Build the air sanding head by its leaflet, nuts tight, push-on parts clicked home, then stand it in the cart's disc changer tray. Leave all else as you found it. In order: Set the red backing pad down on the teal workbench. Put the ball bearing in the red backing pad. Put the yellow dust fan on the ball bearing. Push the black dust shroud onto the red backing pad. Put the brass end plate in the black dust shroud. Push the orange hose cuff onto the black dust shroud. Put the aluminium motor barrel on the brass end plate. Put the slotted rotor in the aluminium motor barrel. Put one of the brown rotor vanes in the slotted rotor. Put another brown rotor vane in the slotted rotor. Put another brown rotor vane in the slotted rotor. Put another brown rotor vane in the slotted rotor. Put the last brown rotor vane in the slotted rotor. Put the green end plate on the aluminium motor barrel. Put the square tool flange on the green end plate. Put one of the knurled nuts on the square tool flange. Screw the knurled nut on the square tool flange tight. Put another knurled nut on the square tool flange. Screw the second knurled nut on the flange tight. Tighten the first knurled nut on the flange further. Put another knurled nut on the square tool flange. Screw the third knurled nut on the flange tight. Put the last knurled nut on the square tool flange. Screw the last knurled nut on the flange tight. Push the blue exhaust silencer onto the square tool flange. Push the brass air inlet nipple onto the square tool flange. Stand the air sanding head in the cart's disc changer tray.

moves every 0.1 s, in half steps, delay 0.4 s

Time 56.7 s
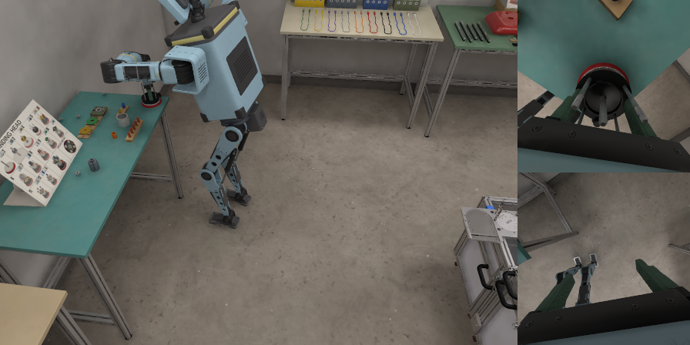C544 R397780808500600500533500594110e458692841 L345809727500600500465500594074e334729655

L498430499e499452495
L497412498500498500500
L486410485498492499500
L469426469498486499500
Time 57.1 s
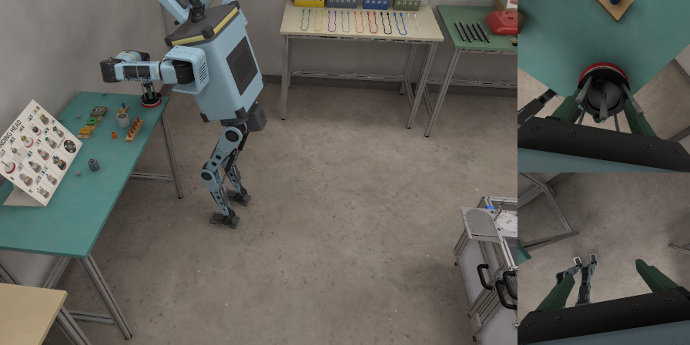C544 R397780808500600500533500594110e458692841 L344804726500600500465500594074e334726654

L445460448500476500500
L428494432500470500500
L422514423500466500500
L423520424500466500500
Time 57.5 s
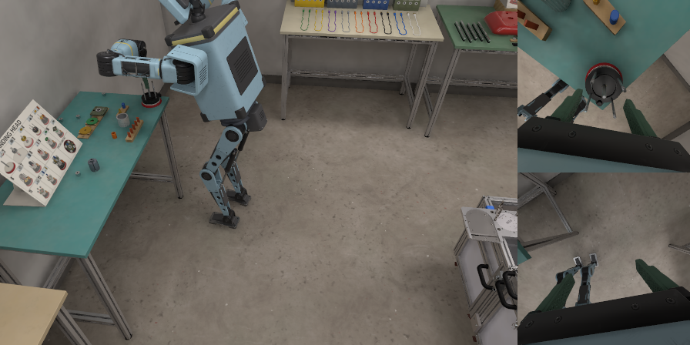C544 R397780808500600500533500594110e458692841 L341786723500600500460500591074e333716649

L423524424500466500500
L424530427500466500500e508510445
L426534428500468500500
L426534428499468502500
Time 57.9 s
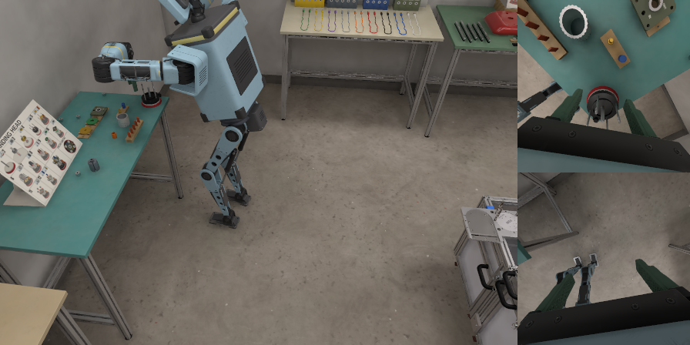C544 R397780808500600500533500594110e458692841 L326786707500600501439500579074e334717633

L424534427499466502500
L426534428500468500500
L426534428500468500500
L426534428500468500500
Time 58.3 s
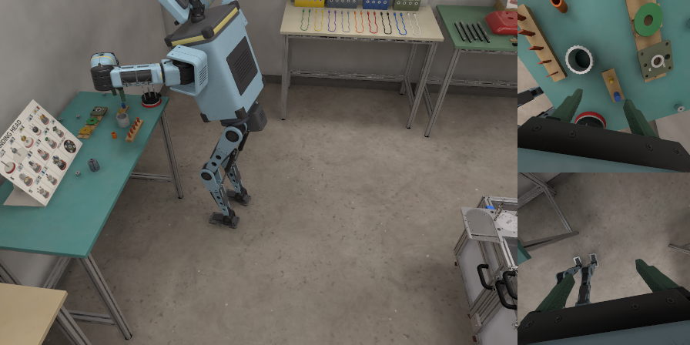C544 R397780808500600500533500594110e458692841 L310793691500600501421500562074e336720622

L428534429499468502500e502514492
L426534428499468502500
L430532433499470502500
L436530438500470500500
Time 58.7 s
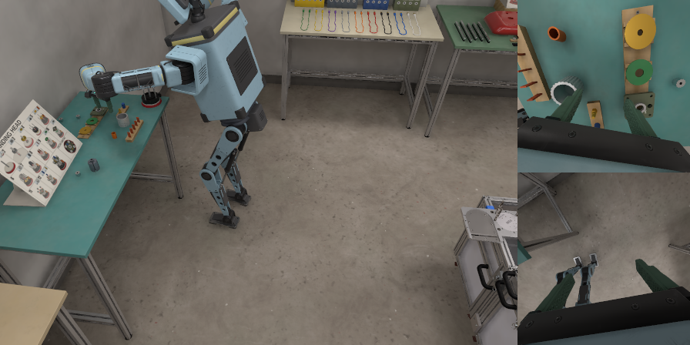C544 R397780808500600500533500594110e458692841 L294801675501600501409500541074e338725616

L449522452500476500500
L462518465499484502500
L480510482499492502500
hold
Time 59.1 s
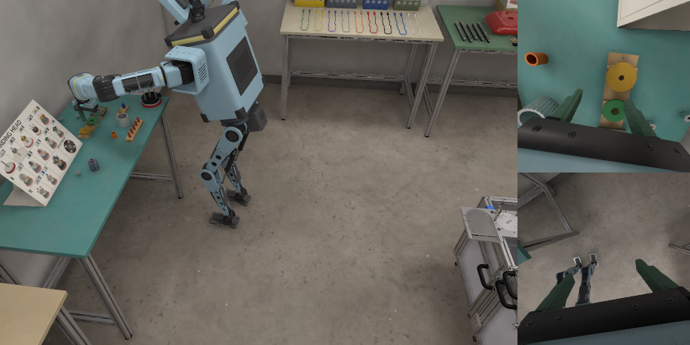C544 R397780808500600500533500594110e458692841 L279808660500600500402500518074e338729617

hold
hold
L497510501
L495522504
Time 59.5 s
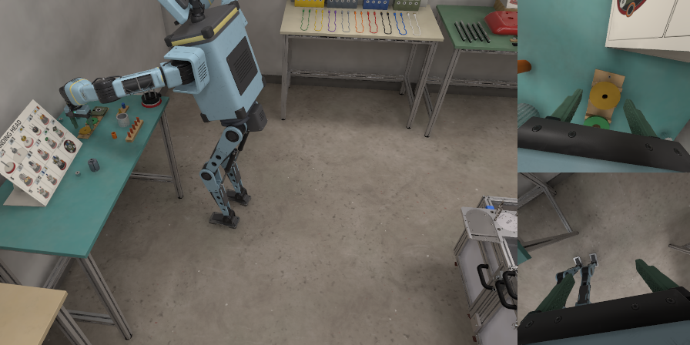C544 R397780808500600500533500594110e458692841 L274810655500600500401500510074e337731619

L497526505
L498522503
L499512502
L500504500
hold
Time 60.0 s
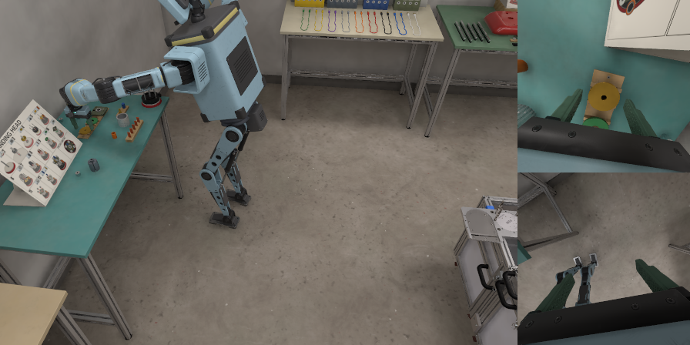C544 R397780808500600500533500594110e458692841 L274813656500600500401500510074e337733621

L500500500499502502460
L500500500499502502460
L500500500500500500460
L501500498500500500490
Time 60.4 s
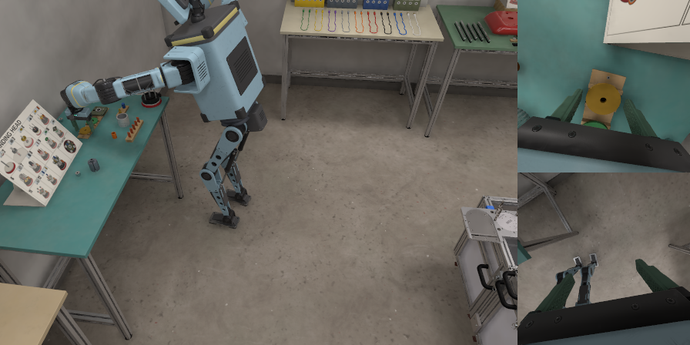C544 R397780808500600500533500594110e458692841 L274815656500600500401500510074e337734621

L500500500500500500490
L500500500500500500490
L500500500
hold
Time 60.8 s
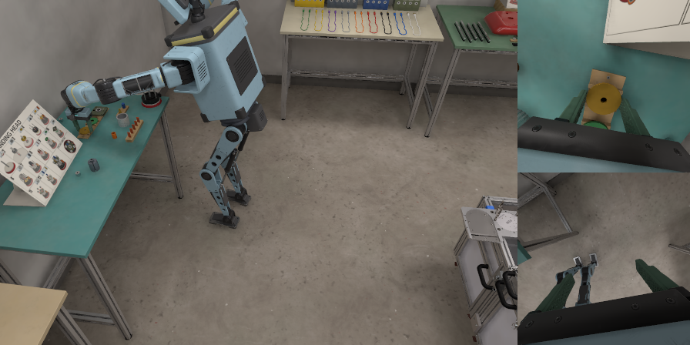C544 R397780808500600500533500594110e458692841 L274815656499600500401499511059e337734621

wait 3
L502480504500498500500
L510460510
L530452528500494500500
L551458548501490498500
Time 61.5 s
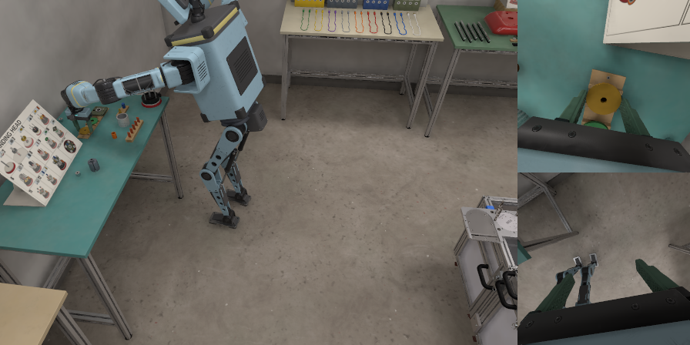C544 R397780808500600500533500594110e458692841 L274815656499600500401499511059e337734621

L562464561501488498500e504468489
L568468566500488500500
L572470571498486499500
L574472568499486497500
